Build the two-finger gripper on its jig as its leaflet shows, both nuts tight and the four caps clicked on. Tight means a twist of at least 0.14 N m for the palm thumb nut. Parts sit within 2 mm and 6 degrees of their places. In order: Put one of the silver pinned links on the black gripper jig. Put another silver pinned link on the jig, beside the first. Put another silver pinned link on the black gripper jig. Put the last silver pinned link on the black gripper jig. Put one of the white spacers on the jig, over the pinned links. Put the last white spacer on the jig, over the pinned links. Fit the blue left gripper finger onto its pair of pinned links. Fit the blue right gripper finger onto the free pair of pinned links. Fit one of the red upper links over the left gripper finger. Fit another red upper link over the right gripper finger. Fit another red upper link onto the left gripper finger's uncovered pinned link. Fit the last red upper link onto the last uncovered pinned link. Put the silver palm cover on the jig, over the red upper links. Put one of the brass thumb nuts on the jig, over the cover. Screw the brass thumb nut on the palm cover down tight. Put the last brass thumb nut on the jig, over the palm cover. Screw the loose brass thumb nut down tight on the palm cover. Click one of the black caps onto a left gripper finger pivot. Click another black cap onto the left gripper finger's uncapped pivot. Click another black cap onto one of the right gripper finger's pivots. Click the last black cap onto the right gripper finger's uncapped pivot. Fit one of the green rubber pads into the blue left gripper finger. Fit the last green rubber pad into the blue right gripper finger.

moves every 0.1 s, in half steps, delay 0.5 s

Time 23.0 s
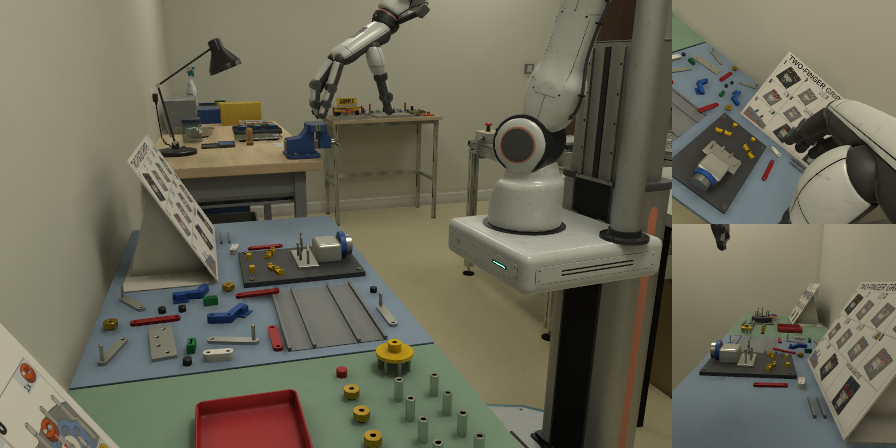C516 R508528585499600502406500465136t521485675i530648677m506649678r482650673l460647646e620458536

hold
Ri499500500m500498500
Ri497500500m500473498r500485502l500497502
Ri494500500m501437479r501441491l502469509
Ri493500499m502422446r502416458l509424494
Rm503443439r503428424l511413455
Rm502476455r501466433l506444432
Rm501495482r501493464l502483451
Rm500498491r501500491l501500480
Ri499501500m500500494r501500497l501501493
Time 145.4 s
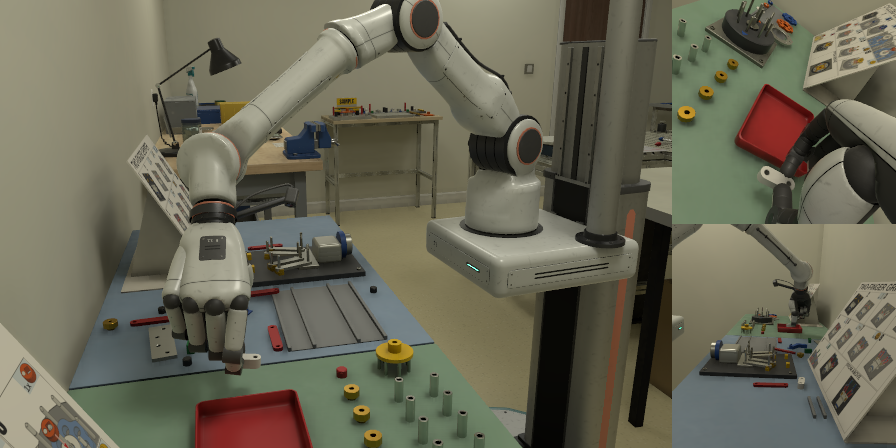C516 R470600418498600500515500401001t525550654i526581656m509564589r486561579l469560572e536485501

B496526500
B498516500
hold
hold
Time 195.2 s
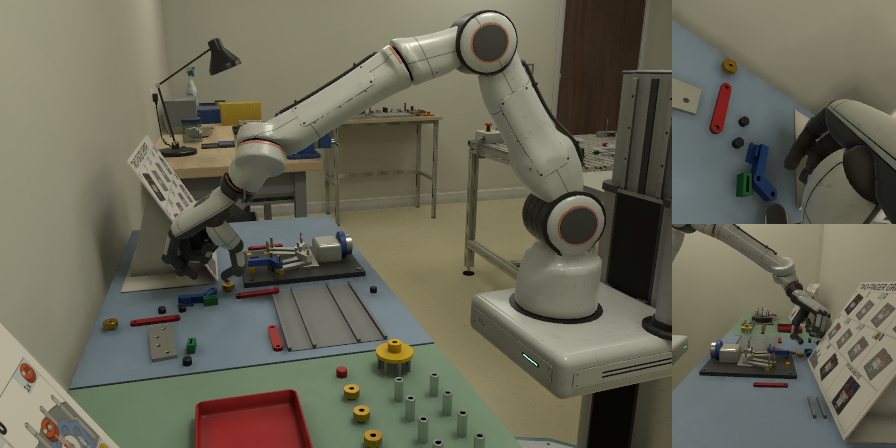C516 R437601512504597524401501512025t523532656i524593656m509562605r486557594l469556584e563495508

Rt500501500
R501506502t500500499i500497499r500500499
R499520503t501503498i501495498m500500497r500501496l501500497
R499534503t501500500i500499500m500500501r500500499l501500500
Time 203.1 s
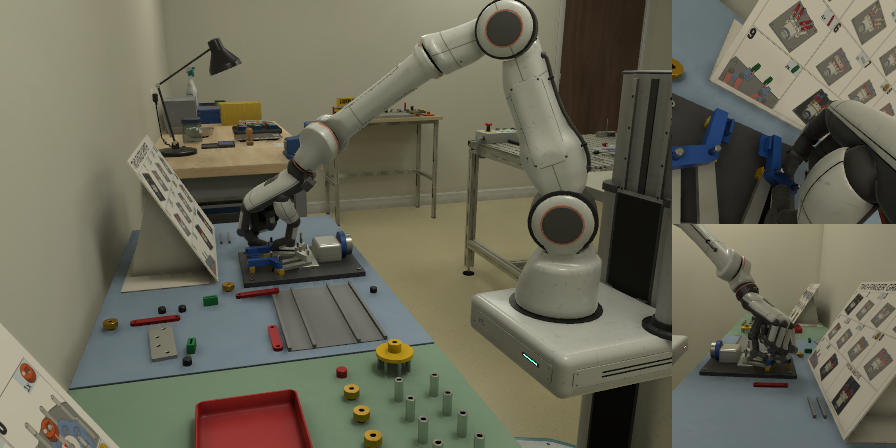C516 R459604566501598522401499511004t525548655i525583657m509564589r486561579l469559572e577489524

Rm500499508r500499507l500499506
R503490501m500500509r500499505l501499504
R503476501m500499508r500502507l501499508
R501454502500502500500m500499507r500498507
R499432503498504501500m500500503r500498506
R494438513496518500500m500500502r500498503
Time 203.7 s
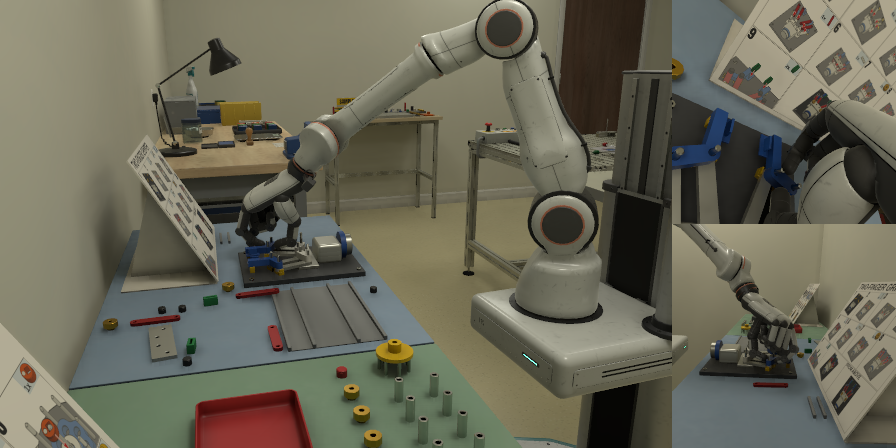C516 R459604566501598522401499511008t525545655i525588657m509563595r486558583l469557575e577489524

R489468528488536500500l500500501
R484498539484550501500r500500501
R484512546483558504500
R483516548484562505500l501500500
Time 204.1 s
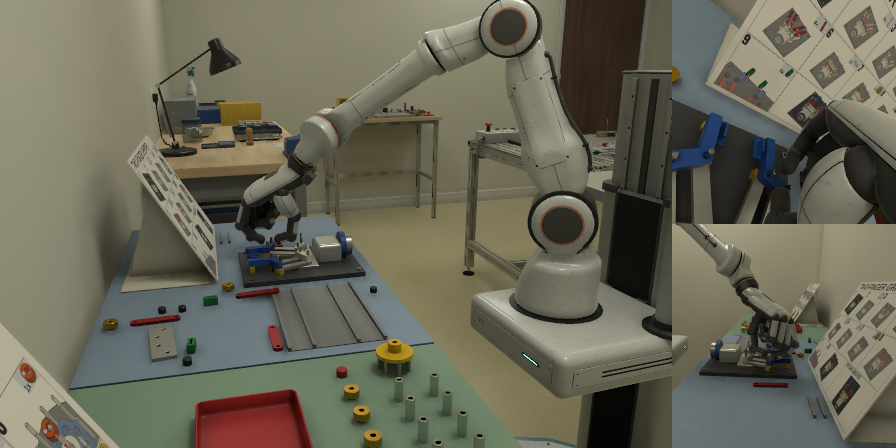C516 R459598566501598521401499512008t525545655i525588657m509562604r486558591l470555583e581488522

R485518547485562507500
R487518546488560510500
R491520546489560512500
R494522539493552512500
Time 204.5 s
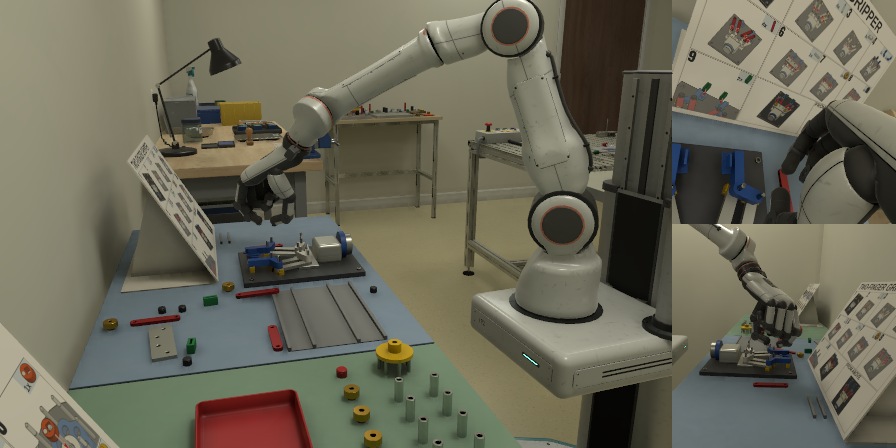C516 R457592573505599510409500540008t525545655i525588657m509562605r486557593l469555584e576489524

R496524527496538509500
R496520517499524506500
R500516507499512503500
R501510502
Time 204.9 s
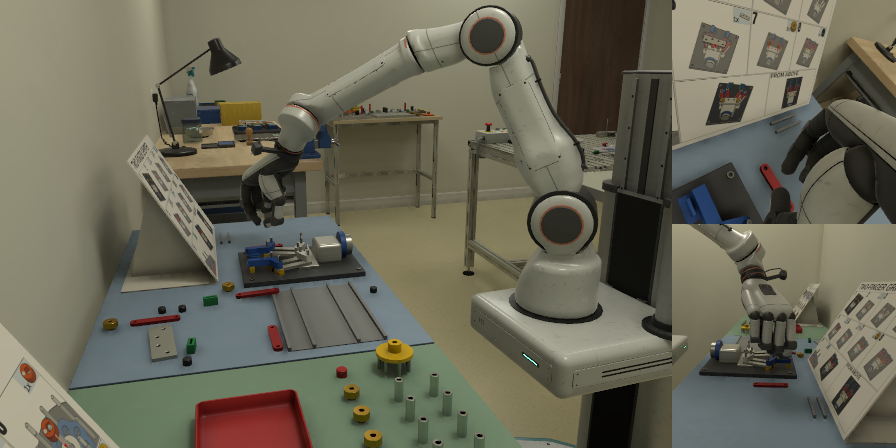C516 R454596583500600496437503577008t525545655i525588657m509562605r486557594l470555584e569493528

R502504499
hold
hold
R500512500t499499500i499501499
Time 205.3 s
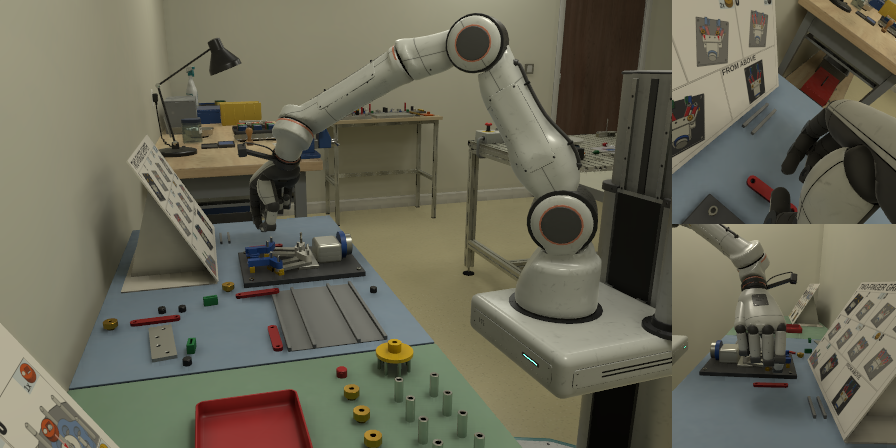C516 R452601588492599492458504591008t525546655i525588657m509562605r486557594l470555584e565495529

R500526500500498500500
R502536499
R501536497t500499500
R501528497
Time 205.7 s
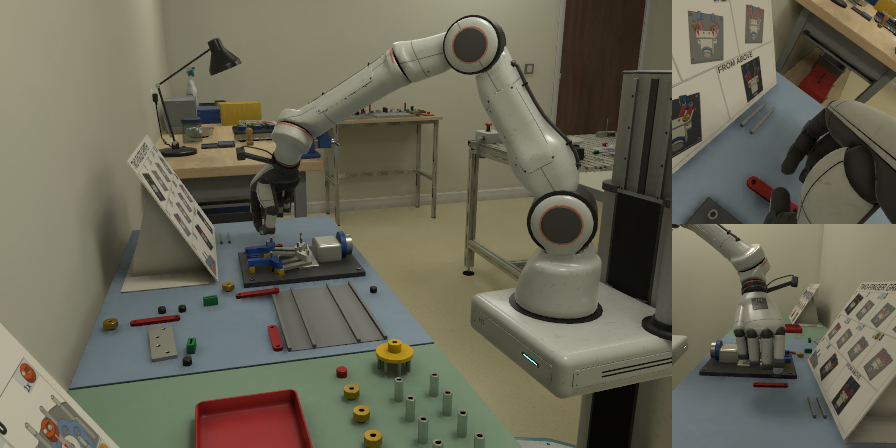C516 R452602588492599492459504591008t525545655i525588657m509562605r486557594l470555584e565495529

R502514499
R503504501
hold
hold
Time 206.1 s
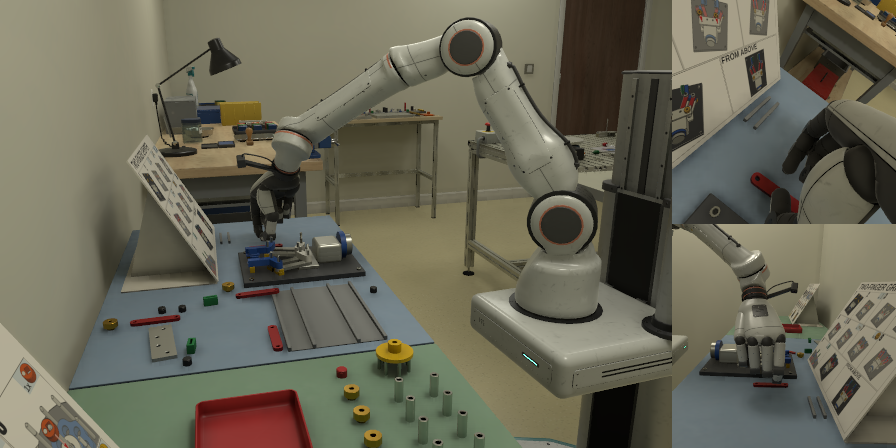C516 R452607588492599492458504591009t524545655i525589656m509562605r486557594l470555584e563496530

Rt500503500i500498500
Rt500505500i501496500
Rt500505500
Rt500504500i501495500
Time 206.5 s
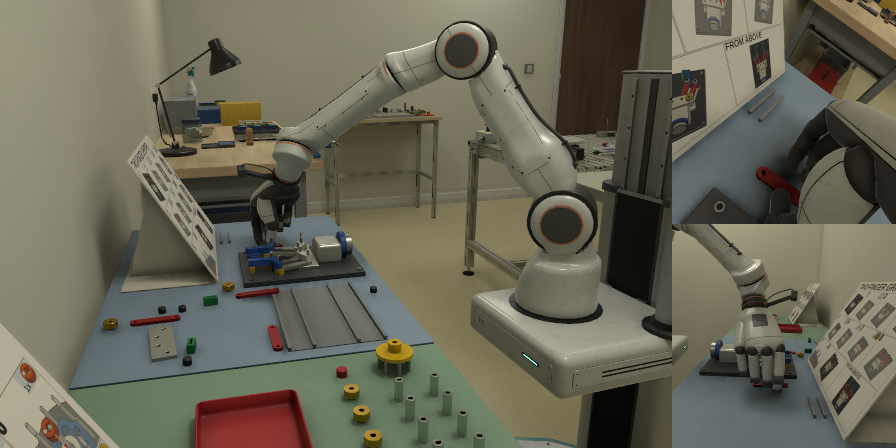C516 R452612588492599492458504591010t524544655i525589656m509562605r486557594l470555584e561498531

Rt500503500i500496500
Ri500496500
Rt500503500i500495500
Rt500500499i500498499
Rt501504497i501496497m500500496r500501497l500501497
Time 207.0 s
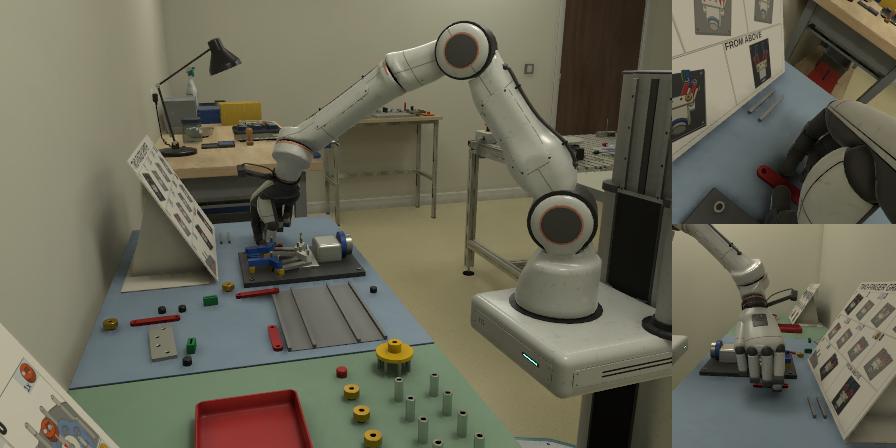C516 R452612588492599492458504591004t525549655i526585656m509562605r486557594l470555584e561498531

Rt501507495i502493495m500499495r500500496l501500496
R502496499t501508496r500500496l501501496
R502492499t501509496i501492497m500500495r500500496l501501496
R500484500m500500495r500500496l501501496
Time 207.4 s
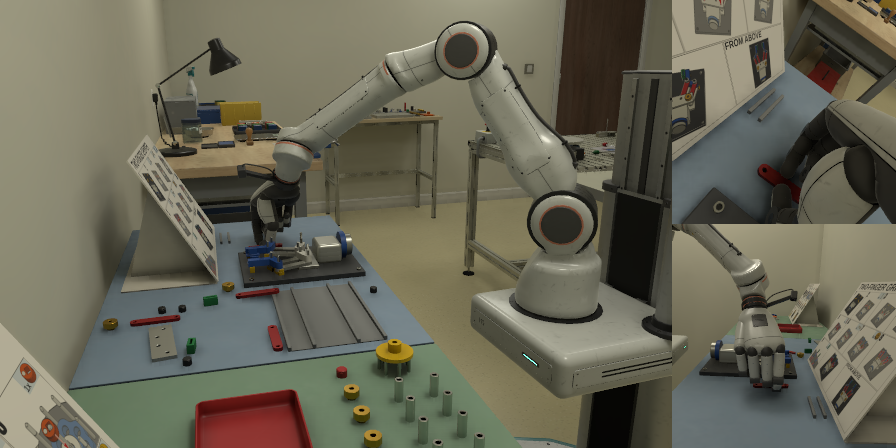C516 R452612588492599492458504591001t524550655i526582657m509562605r486557594l470555584e561498531

R500478500r500501496
R502478499m500500496r500501496l500501497
R502486499m500500496r499501496l500501497
hold
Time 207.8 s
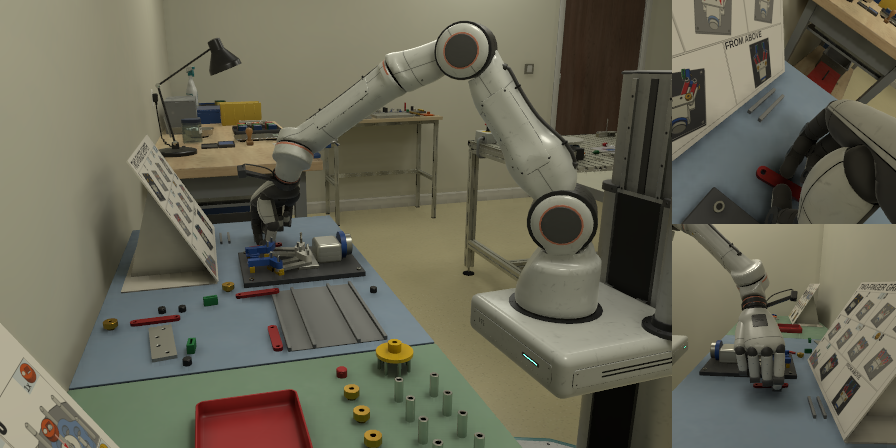C516 R452612588492599492458504591000t525550654i526581656m509561600r486557589l470556580e561497531

Rm500501496r499501497l500501497
hold
R502494499
R503478498m500502498r500502498l500501499
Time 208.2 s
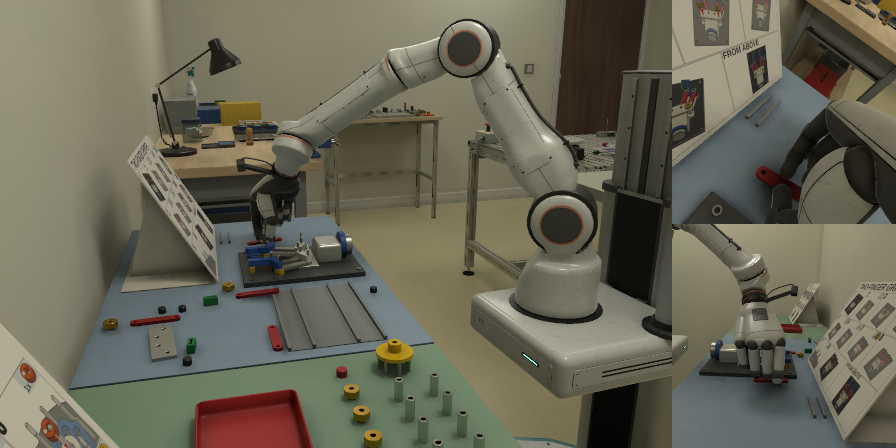C516 R452608588492599492458504591000t524550654i526581656m509561595r486558585l470557576e562497530

R506458494502498499500
R515446467502496499500
R522446434501492497500
R532458409502488496500
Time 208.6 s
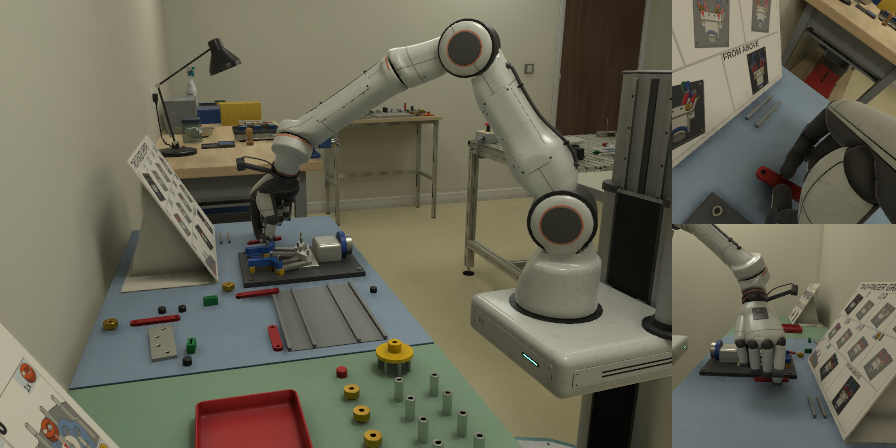C516 R452608588492599492458504591001t524550654i526581656m509562590r486559581l469559573e562497530

R536476396502488496500
R544488391501488494500
R550492392503486493500
R546494412501488494500
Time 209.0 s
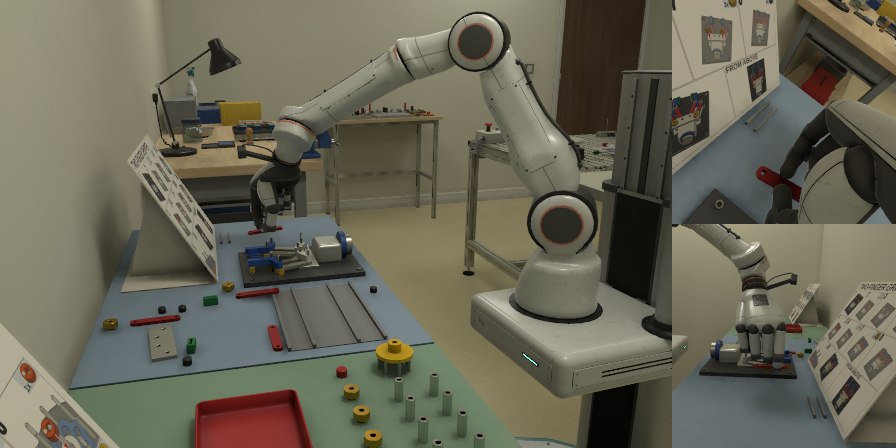C516 R454599583493599493456503590002t524550654i526581656m509564589r486560580l469560572e566494528

R538498433500490496500
R528504454498494494500
R518508472498496497500
R508510486
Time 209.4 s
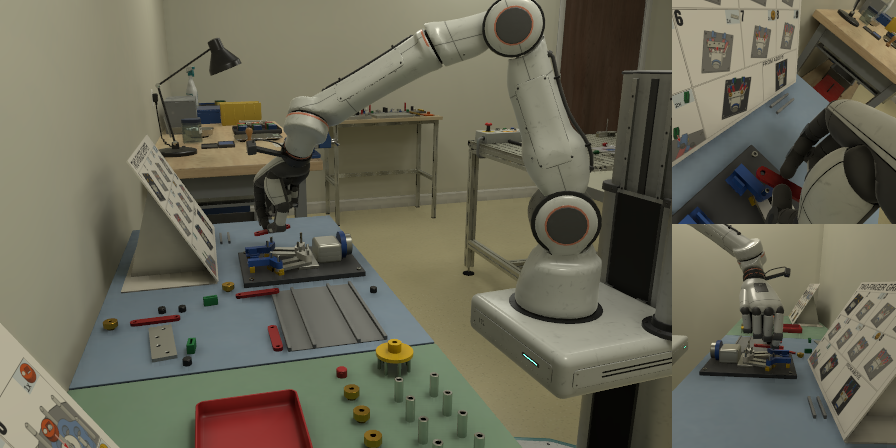C516 R464594558496600496447501585002t524550654i526581656m509564589r486560580l469560572e582487518

R503508493
R501506497
R502502499499500498500
hold
